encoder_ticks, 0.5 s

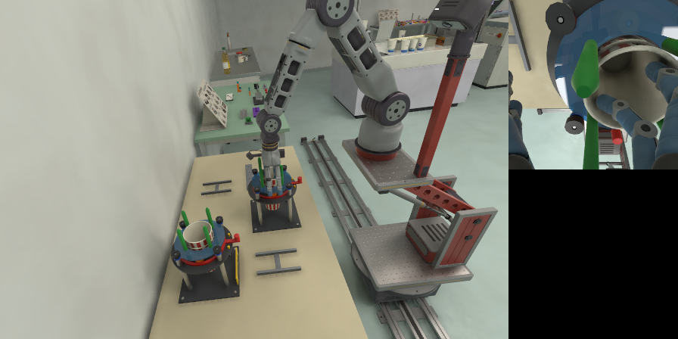R joints -10 30 123 2 26 98, 684 84 218, 2 2 -100, 0 -100 -2, 126, tips 18 -86 141, 18 61 149, -18 11 147, -18 -87 140. Torso joints 501. Base. Camera 742 892 830, 1 -83 -56, -99 6 -11
1932,2394,3444,2067,2342,3168,126,18,-86,141,18,61,149,-18,11,147,-18,-87,140,501,0,0,2048

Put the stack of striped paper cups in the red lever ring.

1932,2394,3444,2067,2343,3169,126,18,-87,140,18,62,149,-18,14,147,-18,-87,140,501,0,0,2048
